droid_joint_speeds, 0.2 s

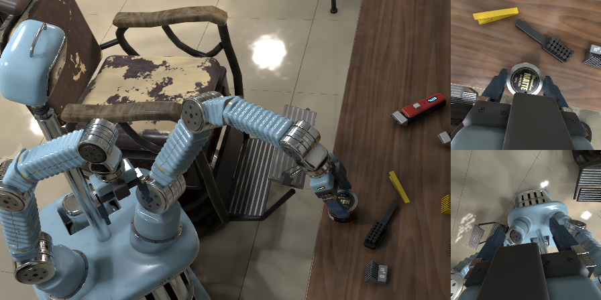R joints -74 26 -25 56 -2 115 49, 307 60 173, 0 0 -100, 0 -100 0, 94. L joints 33 12 22 67 -38 76 33, 515 526 54, 28 31 -91, 74 -67 -1, 75. Torso joints 255. Camera 1297 -57 1283, -65 26 -72, 50 85 -15

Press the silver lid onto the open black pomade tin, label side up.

[0.00, 0.00, 0.00, 0.00, 0.00, 0.00, 0.00, 0.00, -0.02, 0.19, 0.00, -0.30, 0.07, 0.29, -0.11, 0.31, 0.000]
